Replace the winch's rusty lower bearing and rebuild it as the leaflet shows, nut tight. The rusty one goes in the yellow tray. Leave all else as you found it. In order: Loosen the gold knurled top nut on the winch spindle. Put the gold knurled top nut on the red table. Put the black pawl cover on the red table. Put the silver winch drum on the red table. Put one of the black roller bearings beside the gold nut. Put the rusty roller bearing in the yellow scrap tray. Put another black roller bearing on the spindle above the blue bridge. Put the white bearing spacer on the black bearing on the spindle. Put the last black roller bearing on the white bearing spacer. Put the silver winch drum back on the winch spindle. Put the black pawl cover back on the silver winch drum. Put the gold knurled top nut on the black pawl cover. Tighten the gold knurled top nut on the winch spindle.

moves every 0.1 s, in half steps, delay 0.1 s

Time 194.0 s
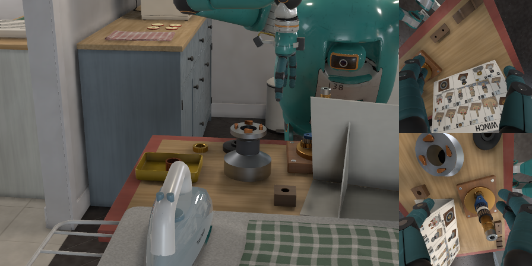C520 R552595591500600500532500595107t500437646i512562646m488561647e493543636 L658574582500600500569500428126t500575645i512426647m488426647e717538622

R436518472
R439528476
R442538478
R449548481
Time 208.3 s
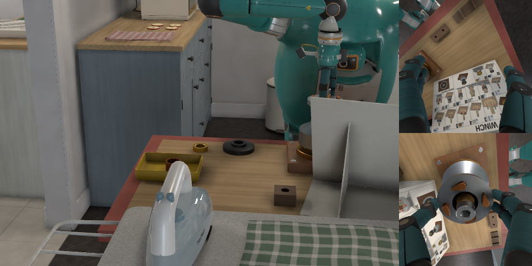C520 R582604597500600500532500595084t500448645i512549647m488549647e511543618 L658574582500600500569500428126t500575645i512426647m488426647e717538622

R500502503
R500502500
R500502500
R500502500
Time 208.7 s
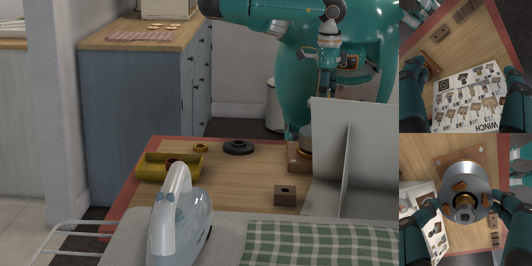C520 R582605597500600500532500595084t500448645i512549647m488549647e510544618 L658574582500600500569500428126t500575645i512426647m488426647e717538622

R500502500
R500502500
R500502503
R500500503
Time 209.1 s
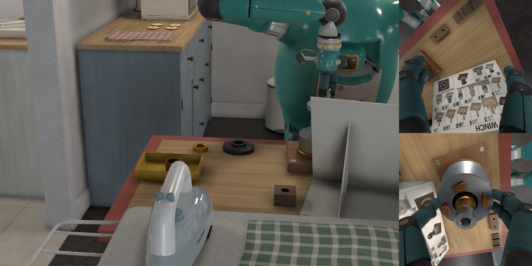C520 R582607597500600500532500595084t500448645i512549647m488549647e510545618 L658574582500600500569500428126t500575645i512426647m488426647e717538622

R499502502e502496501
R500506500e500500500
R500508500e501504498
R500494500 L500500500
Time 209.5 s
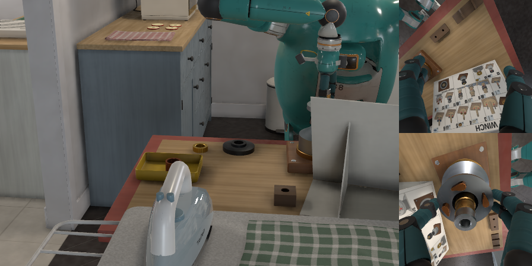C520 R582608597500600500532500595084t500448645i512549647m488549647e510545618 L658574582500600500569500428126t500575645i512426647m488426647e717538622

hold
hold
hold
hold
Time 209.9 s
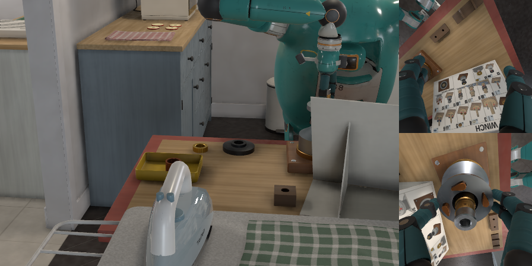C520 R582607597500600500532500595083t500448645i512548647m488549647e510545618 L658574582500600500569500428126t500575645i512426647m488426647e717538622

hold
R500498500
R500500500
hold
R500500500
hold
hold
hold
R500494500
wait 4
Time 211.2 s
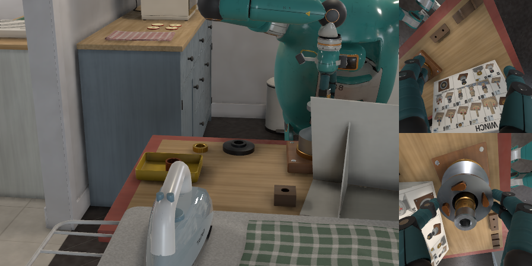C520 R582607597500600500532500595083t500448645i512548647m488549647e510545618 L658574582500600500569500428126t500575645i512426647m488426647e717538622

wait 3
R500500500500500500500t500524498i500483499m500482498
Rt500507500i500495500m500495500
Rt500499500i500501500m500501500
Rt500498500i500502500m500502500
Rt500497500i500503500m500503500
Rt500495500i500504500m500504500
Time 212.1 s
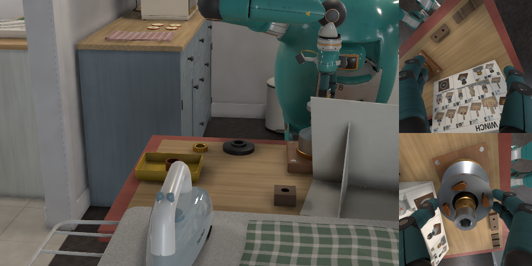C520 R582607597500600500532500595089t500446645i512551647m488552647e510545618 L658574582500600500569500428126t500575645i512426647m488426647e717538622

Rt500490500i500510500m500510500
Rt500493500i500508500m500507500
Rt500497500
Rm500501500
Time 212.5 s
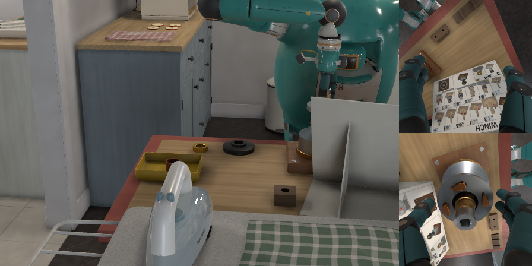C520 R582607597500600500532500595105t500438646i512560647m488560647e510545618 L658574582500600500569500428126t500575645i512426647m488426647e717538622

hold
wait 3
R500488500
R499472502
R493452503
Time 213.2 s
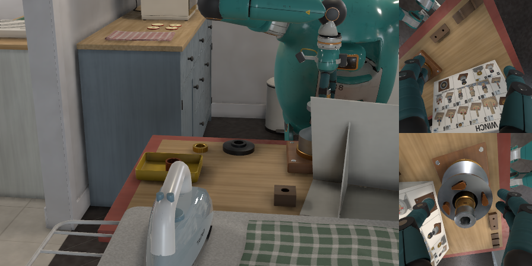C520 R582605597500600500532500595105t500438645i512560647m488561647e510545618 L658574582500600500569500428126t500575645i512426647m488426647e717538622

R483442503
R464446509
R448462517
R438482525
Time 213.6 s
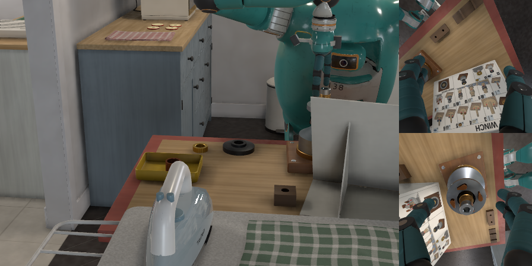C520 R577594599500600500532500595106t500438645i512560647m488561647e507540622 L658574582500600500569500428126t500575645i512426647m488426647e717538622

R436502531
R435516532
R435520532e451502566
R437522534e455498571
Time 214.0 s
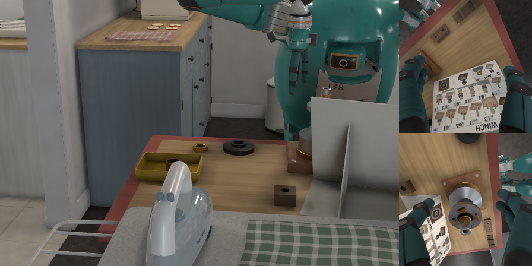C520 R562595605500600500532500595106t500438645i512560647m488561647e496540634 L658574582500600500569500428126t500575645i512426647m488426647e717538622

R437522534
R437524534
R438524529
R443534525
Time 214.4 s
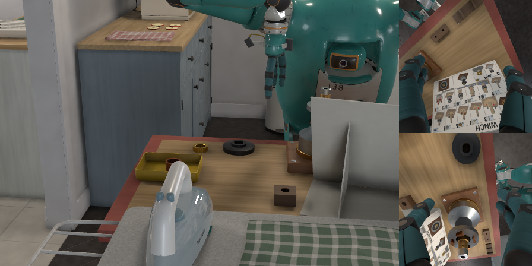C520 R548600613500600500532500595106t500438645i512560647m488561647e486540651 L658574582500600500569500428126t500575645i512426647m488426647e717538622

R449544520
R456552520
R461558521
R463560518
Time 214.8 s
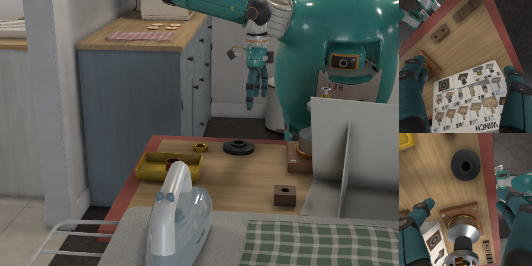C520 R538610617500600500532500595106t500438645i512560647m488561647e481541664 L658574582500600500569500428126t500575645i512426647m488426647e717538622

R465562515
R467562516
R468564517
R480568511
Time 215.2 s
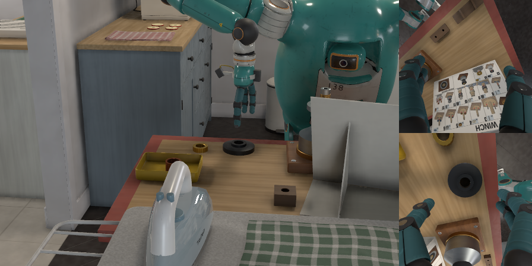C520 R530624621500600500532500595106t500438645i512560647m488561647e480542670 L658574582500600500569500428126t500575645i512426647m488426647e717538622

R494570505
R500558500
R501542498
R500522500
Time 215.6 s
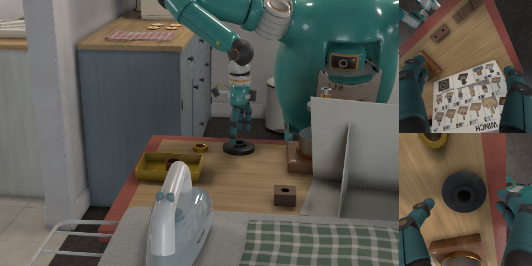C520 R528638622500600500532500595106t500438645i512560647m488561647e480544667 L658574582500600500570500428126t500575645i512426647m488426647e717538622

hold
hold
R500502500t500503500i500498500m500498500
R500506497t500506501i500497501m500496501
R500512497t500502500i500498500m500498500
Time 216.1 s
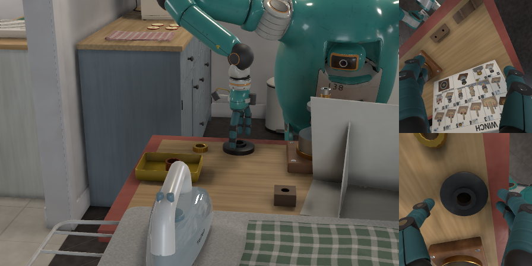C520 R528640622500600500532500595105t500438645i512560647m488560647e480545666 L658574582500600500569500428126t500575645i512426647m488426647e717538622

R498516499t500505501i500496501m500496501
R500516500t500511501i500491501m500491501
R500514500t500501500i500499500m500499500
R498512499t500495499i500503499m500503499
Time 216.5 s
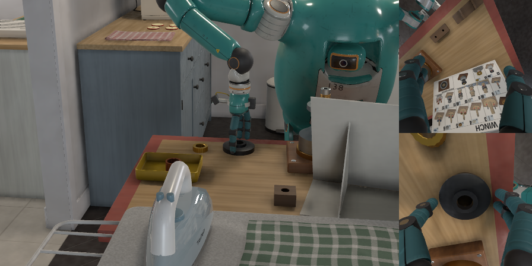C520 R528643622500600500532500595092t500446647i512555648m488555648e480547664 L658574582500600500569500428126t500575645i512426647m488426647e717538622

R498510499t500492499m500505499
Rt500496499
hold
hold
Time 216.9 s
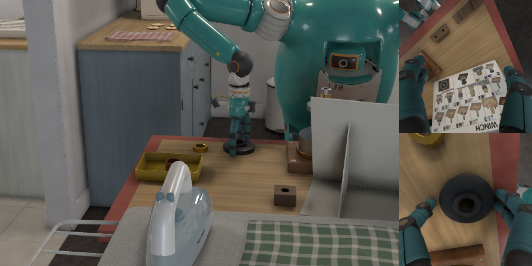C520 R528645621500600500532500595100t500441645i512557647m488558647e480548663 L658574582500600500569500428126t500575645i512426647m488426647e717538622

Rt500508500i500496500m500496500
hold
Rt500506500i500496500m500496500
Rt500501500i500496500m500496500
Ri500496500m500495500
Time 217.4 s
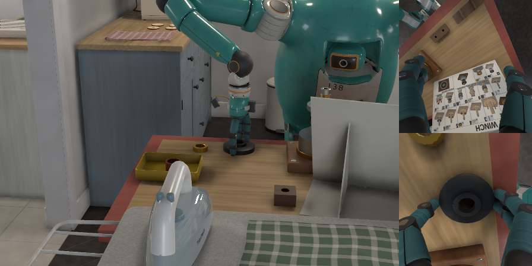C520 R528645622500600500532500595090t500448645i512554647m488555647e480548663 L658574582500600500569500428126t500575645i512426647m488426647e717538622

Rt500501500i500495500
Rt500497500i500495500m500501500
Rt500499500i500499500m500499500
Rt500507500i500496500m500495500
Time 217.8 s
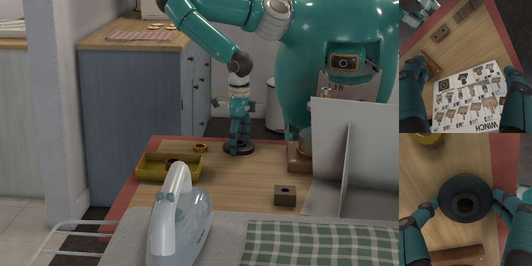C520 R528645621500600500532500595088t500446645i512550647m488552647e480548663 L658574582500600500569500428126t500575645i512426647m488426647e717538622

Rt500514500i500491500m500490500
Rt500518500i500487500m500487500
Rt500516500
Rt500517500i500486500m500485500
hold
